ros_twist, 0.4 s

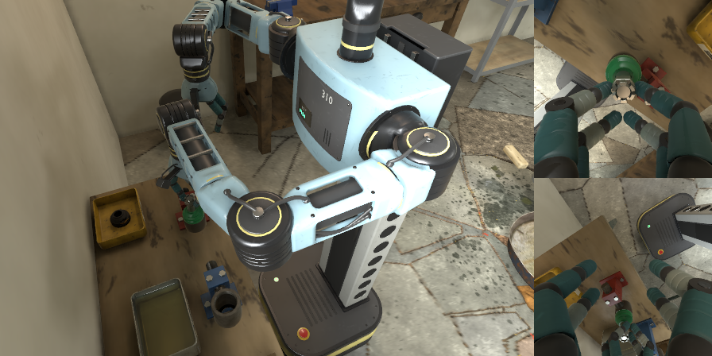R 309 -238 226, 0 1 -100, -87 50 1, 56, tips 19 -36 131, 19 36 131, -19 37 131, -19 -36 131. L 395 -70 155, 0 1 -100, 61 -79 0, 20, tips 19 18 131, 19 -18 131, -19 -9 128, -19 8 128. Base. Camera 457 494 778, -28 -63 -72, -91 41 0

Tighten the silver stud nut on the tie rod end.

right_twist: {linear: {x: 0.000, y: 0.000, z: 0.000}, angular: {x: 0.00, y: 0.00, z: 0.00}}
right_gripper: {position: 0.056}
right_thumb: {thumb_x: 0.000, thumb_y: 0.000, thumb_z: 0.000}
right_index: {index_x: 0.000, index_y: 0.000, index_z: 0.000}
right_middle: {middle_x: 0.000, middle_y: 0.000, middle_z: 0.000}
right_ring: {ring_x: 0.000, ring_y: 0.000, ring_z: 0.000}
left_twist: {linear: {x: -0.006, y: 0.023, z: -0.002}, angular: {x: -0.01, y: 0.01, z: -1.20}}
left_gripper: {position: 0.005}
left_thumb: {thumb_x: -0.002, thumb_y: -0.001, thumb_z: -0.002}
left_index: {index_x: 0.003, index_y: 0.001, index_z: -0.002}
left_middle: {middle_x: 0.000, middle_y: -0.001, middle_z: -0.001}
left_ring: {ring_x: 0.000, ring_y: 0.001, ring_z: -0.001}
cmd_vel: {linear: {x: 0.000, y: 0.000}, angular: {z: 0.000}}
